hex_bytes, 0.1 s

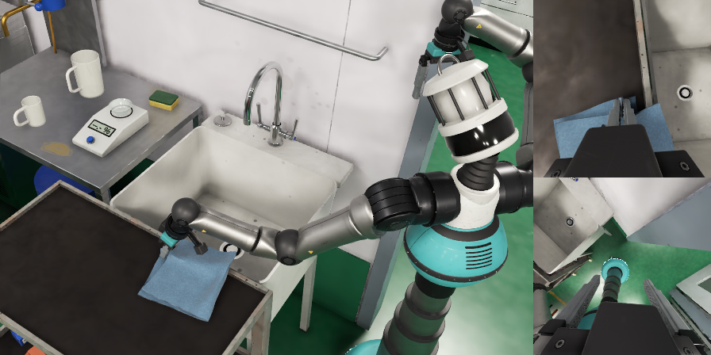R 464 785 1190, 0 100 0, 97 0 24, 80. L -223 1177 953, -32 93 20, 52 -1 86, 5. Camera 2072, 3 68 73, 100 -4 0

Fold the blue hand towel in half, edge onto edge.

8008008008008008000008067FE7F27E58117F8FFF
